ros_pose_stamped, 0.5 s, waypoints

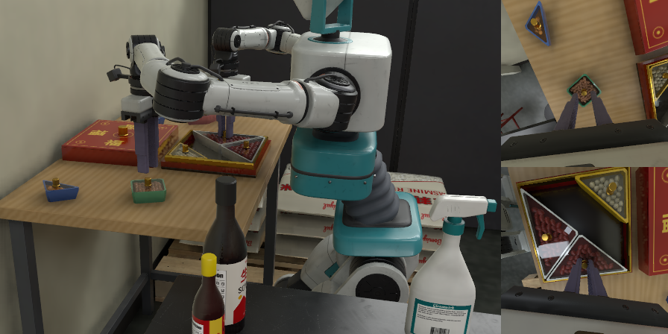R 353 -197 50, 0 0 -100, 96 -28 0, 14. L 449 175 79, 0 0 -100, -17 -99 0, 31. Base. Camera 3 1379 562, 16 -92 -36, -98 -18 3
right_pose: {position: {x: 0.3527, y: -0.1974, z: 0.0496}, orientation: {x: -0.800, y: -0.600, z: 0.002, w: 0.002}}
right_gripper: {position: 0.0142}
left_pose: {position: {x: 0.4488, y: 0.1748, z: 0.0792}, orientation: {x: 0.996, y: -0.084, z: 0.000, w: 0.001}}
left_gripper: {position: 0.0310}
base: {forward: 0.0000, left: 0.0000, turn_left: 0.000}

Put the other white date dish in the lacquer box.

right_pose: {position: {x: 0.3528, y: -0.1974, z: 0.0485}, orientation: {x: -0.800, y: -0.600, z: 0.001, w: 0.001}}
right_gripper: {position: 0.0282}
left_pose: {position: {x: 0.4487, y: 0.1750, z: 0.0794}, orientation: {x: 0.996, y: -0.084, z: 0.000, w: 0.001}}
